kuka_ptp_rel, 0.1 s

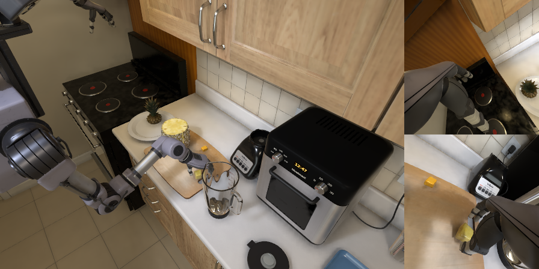R joints 12 -5 96 -23 -75 29, 534 -291 959, 0 0 -100, 87 -50 0, 60, tips 15 10 125, 24 85 126, 5 85 125, -14 85 122, -36 85 109. L joints -23 143 73 -26 45 166, 592 425 1431, 0 0 -100, -100 0 0, 96, tips 15 12 123, 26 -105 124, 5 -106 125, -16 -106 122, -40 -102 103. Torso joints 657. Base. Camera 18 -826 1841, 53 53 -66, 69 -72 -2

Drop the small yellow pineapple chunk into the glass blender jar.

R: PTP_REL {A1 -0.26, A2 -0.03, A3 -0.65, A4 -0.12, A5 0.84, A6 0.35}
R: GRIP(60.4)
